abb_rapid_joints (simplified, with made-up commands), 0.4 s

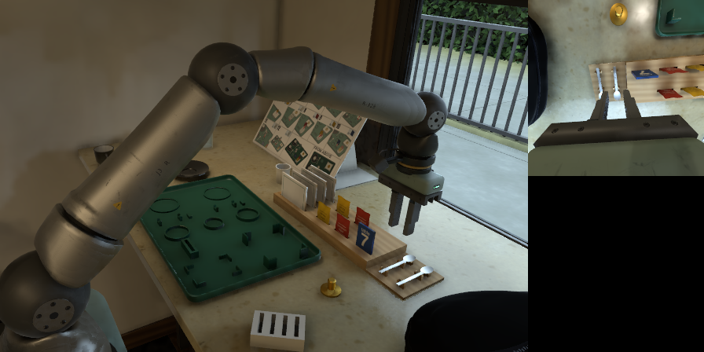R joints -4 41 -19 69 13 72 -15, 662 -67 116, 0 0 -100, -3 100 0, 26. Torso joints 521. Base. Camera 36 -559 566, 48 77 -43, 86 -52 3
MoveAbsJ [-4.4,41.0,-18.7,68.8,12.9,72.3,-15.5], v10, fine, tool0;
g_MoveTo 26.3;
Set_torso [521.4];
Set_base [0.0,0.0,0.0];

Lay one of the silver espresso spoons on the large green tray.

MoveAbsJ [-5.2,44.7,-19.4,73.5,15.2,64.2,-17.1], v200, fine, tool0;
